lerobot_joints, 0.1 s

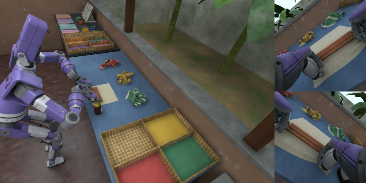R joints 76 42 -71 123 19 -85 74, 478 -96 13, 4 0 -100, 100 -1 4, 0, tips 16 45 120, 21 58 124, 4 57 123, -12 57 122. L joints 93 42 -90 122 24 -81 85, 479 85 15, 3 0 -100, -100 1 -3, 11, tips 15 -35 124, 21 -60 125, 4 -62 126, -13 -59 122. Torso joints 375. Base. Camera 285 -1080 1025, 41 63 -66, 88 -46 11
{"right_j1.pos": 76.3, "right_j2.pos": 41.7, "right_j3.pos": -71.2, "right_j4.pos": 122.8, "right_j5.pos": 19.1, "right_j6.pos": -85.1, "right_j7.pos": 73.6, "right_grip.pos": 0, "right_thumb_x.pos": 16.1, "right_thumb_y.pos": 45.3, "right_thumb_z.pos": 120.3, "right_index_x.pos": 20.6, "right_index_y.pos": 57.8, "right_index_z.pos": 123.7, "right_middle_x.pos": 4.0, "right_middle_y.pos": 56.7, "right_middle_z.pos": 123.1, "right_ring_x.pos": -12.3, "right_ring_y.pos": 57.0, "right_ring_z.pos": 121.7, "left_j1.pos": 92.9, "left_j2.pos": 42.0, "left_j3.pos": -89.6, "left_j4.pos": 122.1, "left_j5.pos": 24.2, "left_j6.pos": -80.9, "left_j7.pos": 85.2, "left_grip.pos": 11, "left_thumb_x.pos": 15.0, "left_thumb_y.pos": -35.2, "left_thumb_z.pos": 124.1, "left_index_x.pos": 20.9, "left_index_y.pos": -59.8, "left_index_z.pos": 125.3, "left_middle_x.pos": 4.4, "left_middle_y.pos": -61.8, "left_middle_z.pos": 125.6, "left_ring_x.pos": -12.7, "left_ring_y.pos": -59.1, "left_ring_z.pos": 121.7, "t1.pos": 374.9, "forward.pos": 0.0, "left.pos": 0.0, "turn_left.pos": 0.0}

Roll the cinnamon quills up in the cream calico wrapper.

{"right_j1.pos": 76.4, "right_j2.pos": 41.5, "right_j3.pos": -71.1, "right_j4.pos": 122.5, "right_j5.pos": 19.2, "right_j6.pos": -85.0, "right_j7.pos": 73.5, "right_grip.pos": 0, "right_thumb_x.pos": 18.1, "right_thumb_y.pos": 60.5, "right_thumb_z.pos": 113.2, "right_index_x.pos": 20.2, "right_index_y.pos": 45.2, "right_index_z.pos": 119.6, "right_middle_x.pos": 4.1, "right_middle_y.pos": 53.0, "right_middle_z.pos": 122.0, "right_ring_x.pos": -12.3, "right_ring_y.pos": 55.3, "right_ring_z.pos": 121.7, "left_j1.pos": 92.9, "left_j2.pos": 41.8, "left_j3.pos": -89.6, "left_j4.pos": 121.7, "left_j5.pos": 24.2, "left_j6.pos": -80.7, "left_j7.pos": 85.0, "left_grip.pos": 0, "left_thumb_x.pos": 16.9, "left_thumb_y.pos": -51.8, "left_thumb_z.pos": 117.6, "left_index_x.pos": 20.4, "left_index_y.pos": -49.6, "left_index_z.pos": 121.7, "left_middle_x.pos": 4.4, "left_middle_y.pos": -55.7, "left_middle_z.pos": 123.0, "left_ring_x.pos": -12.7, "left_ring_y.pos": -54.5, "left_ring_z.pos": 121.8, "t1.pos": 374.8, "forward.pos": 0.0, "left.pos": -0.2, "turn_left.pos": 0.0}
